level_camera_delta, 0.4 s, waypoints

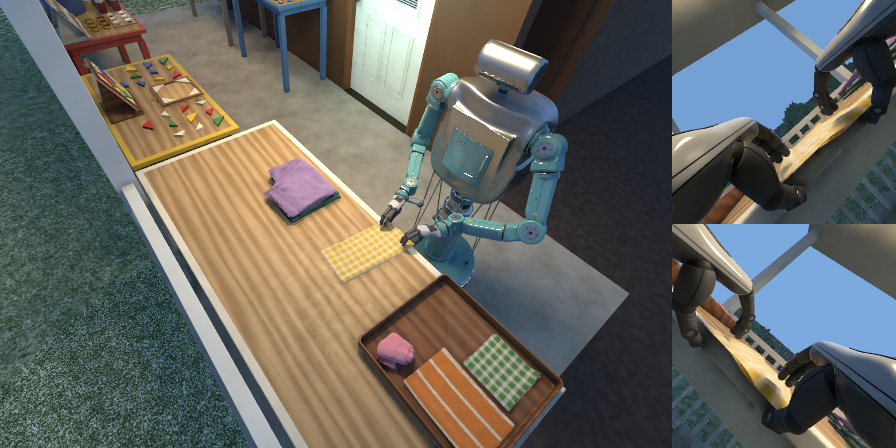R 264 1167 971, -44 70 -57, -42 -72 -55, 46, tips 15 16 124, 21 77 125, 4 77 125. L 342 1167 867, -67 69 -27, 64 72 26, 46, tips 15 -16 124, 21 -77 125, 4 -77 125. Base. Camera 1970, 3 77 64, 100 -4 0

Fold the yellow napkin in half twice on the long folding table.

R501496502500500500494i500492500m500495500 L502497501500500500494t500499500i500507500m500508500
